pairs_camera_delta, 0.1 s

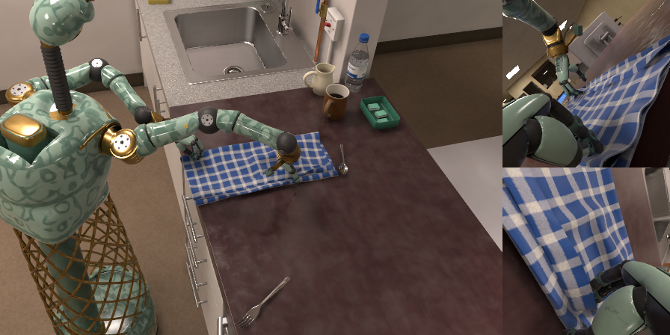R 125 23 1582, 41 72 56, -29 -48 83, 34, tips 12 16 104, 18 62 106, 4 62 105. L -167 -28 1629, 36 71 60, -90 11 42, 0, tips 11 -42 102, 17 -35 103, 4 -42 105. Camera 1173, 5 -69 -72

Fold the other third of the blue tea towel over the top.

R: position x=-2 y=+2 z=-1 rotation rx=+0.4 ry=+0.1 rz=+0.6 grip=+1 thumb thumb_x=+0 thumb_y=+0 thumb_z=+0 index index_x=+0 index_y=+0 index_z=+0 middle middle_x=+0 middle_y=+0 middle_z=+0 | L: position x=+0 y=+0 z=+0 thumb thumb_x=+7 thumb_y=-27 thumb_z=-19 index index_x=-3 index_y=+18 index_z=-12 middle middle_x=+1 middle_y=+12 middle_z=-7
